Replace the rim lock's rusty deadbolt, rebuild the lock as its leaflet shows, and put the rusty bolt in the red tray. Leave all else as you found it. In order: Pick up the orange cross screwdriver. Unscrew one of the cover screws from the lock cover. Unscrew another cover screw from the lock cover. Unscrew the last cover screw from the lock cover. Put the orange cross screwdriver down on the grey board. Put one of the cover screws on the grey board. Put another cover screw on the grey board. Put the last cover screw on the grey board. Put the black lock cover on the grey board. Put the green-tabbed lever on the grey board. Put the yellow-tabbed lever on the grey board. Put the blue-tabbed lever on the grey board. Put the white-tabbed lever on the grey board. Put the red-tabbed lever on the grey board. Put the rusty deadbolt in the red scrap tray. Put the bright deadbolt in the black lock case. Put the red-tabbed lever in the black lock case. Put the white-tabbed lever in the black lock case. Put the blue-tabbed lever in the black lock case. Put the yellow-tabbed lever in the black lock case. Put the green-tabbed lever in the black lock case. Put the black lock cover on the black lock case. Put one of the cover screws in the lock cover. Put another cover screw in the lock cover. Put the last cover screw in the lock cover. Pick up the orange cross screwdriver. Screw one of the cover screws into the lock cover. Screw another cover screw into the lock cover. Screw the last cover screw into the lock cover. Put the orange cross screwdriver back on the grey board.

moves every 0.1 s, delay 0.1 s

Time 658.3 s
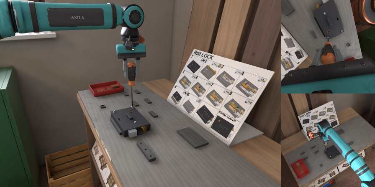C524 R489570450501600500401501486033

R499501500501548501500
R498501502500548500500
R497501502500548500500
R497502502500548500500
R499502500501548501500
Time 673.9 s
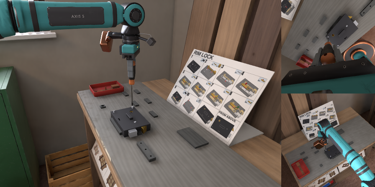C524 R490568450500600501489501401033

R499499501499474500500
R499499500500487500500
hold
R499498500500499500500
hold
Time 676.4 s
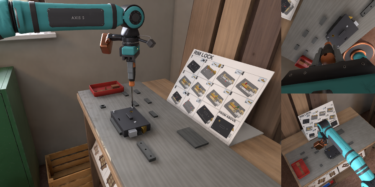C524 R490570450501600500476500403033

R497502499501548500500
R497501500500548500500
R497502500500548500500
R498502499501549501500
R499502499501549501500
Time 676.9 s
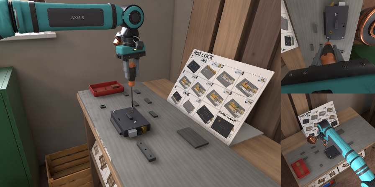C524 R490570450501600499417500444033

R499502499501548501500
R499502501500548501500
R497502501500548500500
R497502501500548500500
R498502501500548500500
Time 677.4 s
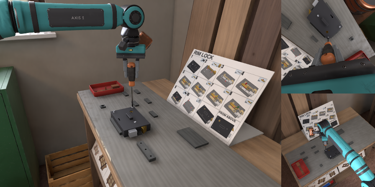C524 R489570450500600500401500515033

R499501500501549501500
R499501501501549501500
R499501501501548501500
R498501502500548500500
R498501503500548500500
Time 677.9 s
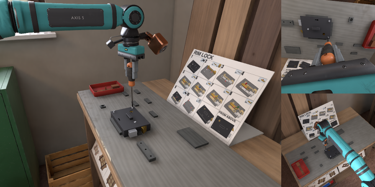C524 R489570450500600500437500578033

R498501501501548500500
R500501501501548501500
R500501501501549501500
R500501500501549501500
R499501500501548500500
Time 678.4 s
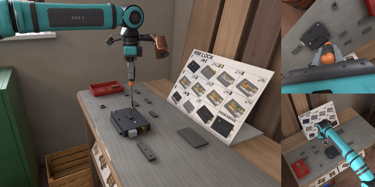C524 R489570450500600500505500600033

R499501500501548500500
R500501502500548501500
R500501502500548501500
R501501500501548501500
R500501500501544500500
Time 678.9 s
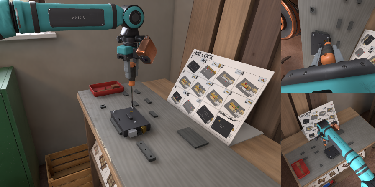C524 R490570451500600499571500570033

R500501499501539500500
R500501500500529500500
R499501499501519500500
R499501499501510500500
hold
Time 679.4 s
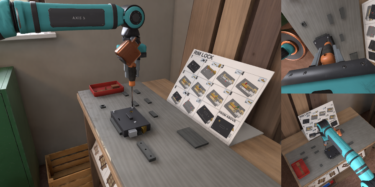C524 R490570450500600500597500524033

hold
hold
hold
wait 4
R499498500
R499495500
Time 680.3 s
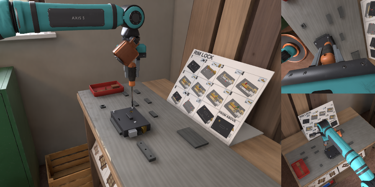C524 R490570450501600500598499521033

R499493500
R499492500500499500500
R499494500500495500500
R499497500500488500500
R499499500500475500500
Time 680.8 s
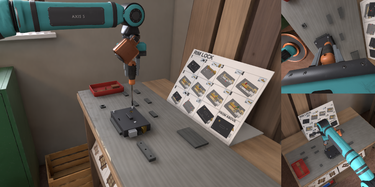C524 R490568451500600500597500522033

R499499500500463500500
R499499500500451500500
R499498500500443500500
R497498500500438499500
R496498500500437499500
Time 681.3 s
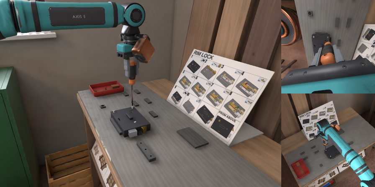C524 R490568451500600500569500572033

R496498499500437499500
R498499499500436500500
R499499499500436500500
R499499497501436500500
R499498497501436500500
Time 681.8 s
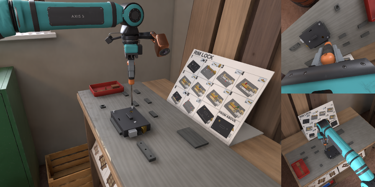C524 R489568451500600499478501598033

R499498497501436500500
R499498499500436500500
R499499498500437500500
R499499498500437500500
R500498498500436500500
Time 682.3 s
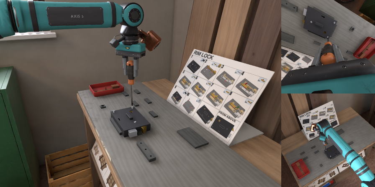C524 R489568450500600500407500536033

R500498498500436500500
R502498499500436501500
R501499499500436501500
R502499499500436501500
R500499499500436500500
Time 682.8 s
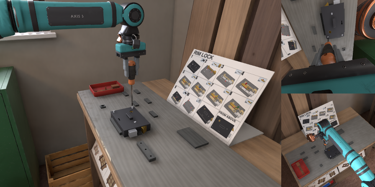C524 R490568450500600500419500442033

R500499499500438500500
R500499499500442500500
R500499501499449500500
R500499501499462500500
R499499502499475500500
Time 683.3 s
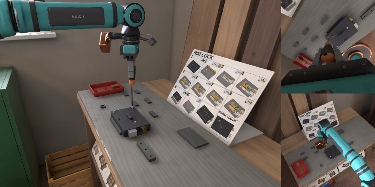C524 R490568450500600500497500400033

R499499500500487500500
hold
hold
hold
hold
